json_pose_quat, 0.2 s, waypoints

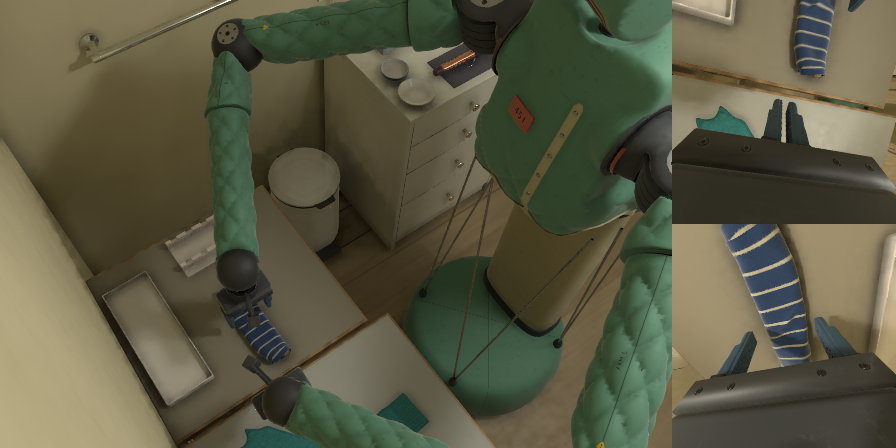R 729 -164 848, 0 0 -100, 100 1 0, 82. L 767 28 880, -9 -44 -89, -99 -1 10, 7. Base. Camera 908 455 2224, -29 -44 -85, -84 55 0
{"right": {"position": [0.729, -0.164, 0.848], "rotation": [0.000, -0.705, -0.709, 0.001], "gripper": 0.082}, "left": {"position": [0.767, 0.028, 0.880], "rotation": [0.195, 0.698, -0.678, 0.124], "gripper": 0.007}, "base": [0.000, 0.000, 0.000]}

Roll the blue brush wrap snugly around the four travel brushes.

{"right": {"position": [0.729, -0.164, 0.846]}, "left": {"gripper": 0.009}}
